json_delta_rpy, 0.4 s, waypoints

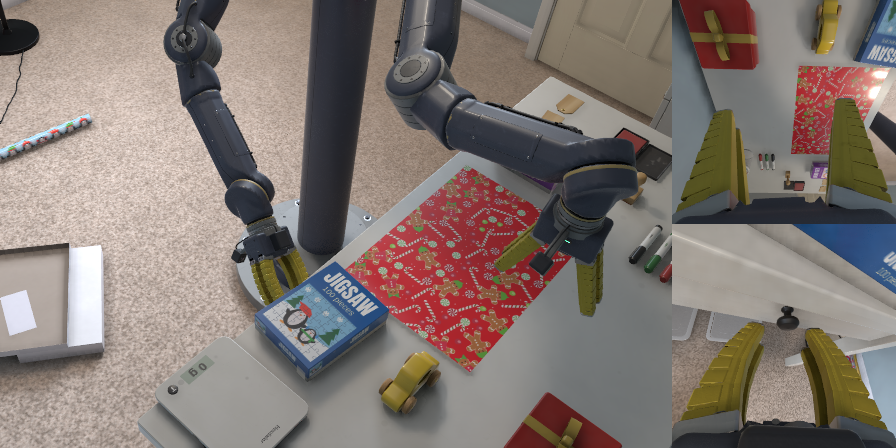R 591 287 34, 38 74 -56, 92 -21 34, 50. L 560 723 405, 0 0 -100, 0 -100 0, 110. Camera 1347 776 1265, -60 -32 -74, -55 83 8

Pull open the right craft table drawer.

{"right": {"position": {"x": 13.2, "y": 29.9, "z": -12.1}, "rotation": {"roll": 0.2, "pitch": 0.0, "yaw": 0.1}, "grip": 0.10}}
